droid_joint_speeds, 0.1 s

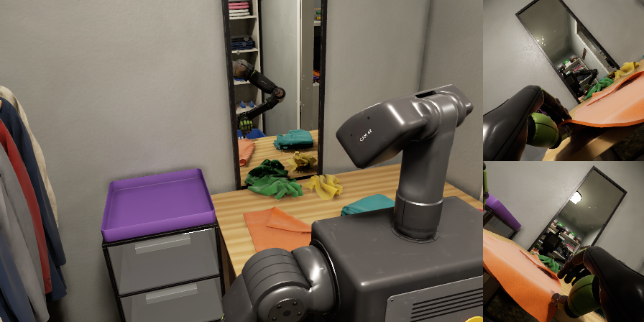R joints 42 45 -102 115 -61 -76 113, 448 -115 832, 80 14 -58, 57 10 81, 25, tips 15 27 125, 21 67 126, 4 67 125, -13 66 122, -28 67 109. L joints 3 35 -49 116 -66 -43 90, 461 106 844, 79 -14 -60, -59 10 -80, 1, tips 15 -40 124, 22 -56 126, 4 -56 125, -13 -50 122, -27 -53 109. Torso joints 405. Base. Camera -396 346 1580, 90 -17 -40, -22 -97 -6

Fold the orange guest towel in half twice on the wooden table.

[-0.16, -0.08, -0.04, -0.25, -0.25, -0.06, 0.21, 0.55, 0.000, -0.023, 0.003, -0.001, 0.026, 0.002, 0.000, 0.025, 0.002, 0.000, 0.021, 0.000, 0.000, 0.023, 0.000, -0.04, -0.06, -0.01, -0.12, -0.25, 0.03, 0.19, 1.00, 0.000, 0.000, 0.000, 0.000, 0.000, 0.000, 0.000, 0.000, 0.000, 0.000, 0.000, 0.000, 0.000, 0.000, 0.000, 0.000, 0.000, 0.000, 0.00]
